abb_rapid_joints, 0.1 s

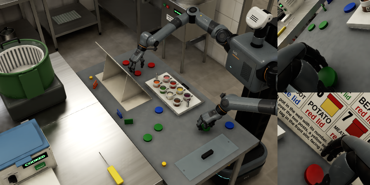R joints 44 97 -55 99 100 -38 -3, 586 -470 48, 0 0 -100, 96 26 0, 66, tips 16 6 124, 27 88 125, 6 88 125, -13 40 67. L joints 84 91 -90 131 -118 47 -122, 458 162 38, 1 0 -100, -97 26 -1, 44, tips 17 -16 124, 26 -76 125, 6 -76 124, -13 -42 58. Torso joints 585. Base. Camera 1240 1019 1349, -29 -67 -68, -90 43 -3
T_ROB_R: MoveAbsJ [43.5,97.2,-55.4,98.7,99.7,-38.3,-2.8], vmax, fine, tool0;
T_ROB_R: g_MoveTo 65.7;
T_ROB_R: Set_thumb [16.5,5.6,123.6];
T_ROB_R: Set_index [27.3,87.7,124.9];
T_ROB_R: Set_middle [5.6,88.0,124.7];
T_ROB_R: Set_ring [-13.1,40.3,66.6];
T_ROB_L: MoveAbsJ [84.2,90.9,-90.3,130.8,-118.0,46.8,-122.4], vmax, fine, tool0;
T_ROB_L: g_MoveTo 43.7;
T_ROB_L: Set_thumb [16.8,-15.6,123.5];
T_ROB_L: Set_index [26.2,-76.0,125.0];
T_ROB_L: Set_middle [5.6,-75.7,124.5];
T_ROB_L: Set_ring [-13.5,-42.2,57.5];
Set_torso [585.3];
Set_base [0.0,0.0,0.0];

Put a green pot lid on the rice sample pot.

T_ROB_R: g_MoveTo 66.0;
T_ROB_R: Set_thumb [16.6,5.3,123.6];
T_ROB_R: Set_index [27.7,87.8,124.9];
T_ROB_R: Set_middle [5.6,88.2,124.8];
T_ROB_R: Set_ring [-13.3,40.8,66.4];
T_ROB_L: MoveAbsJ [84.5,91.4,-90.2,130.8,-117.1,46.9,-123.1], vmax, fine, tool0;
T_ROB_L: g_MoveTo 28.7;
T_ROB_L: Set_thumb [17.7,-25.6,122.5];
T_ROB_L: Set_index [26.2,-71.0,124.4];
T_ROB_L: Set_middle [5.6,-70.7,123.5];
T_ROB_L: Set_ring [-13.4,-42.5,57.1];
Set_base [-0.1,0.0,0.0];
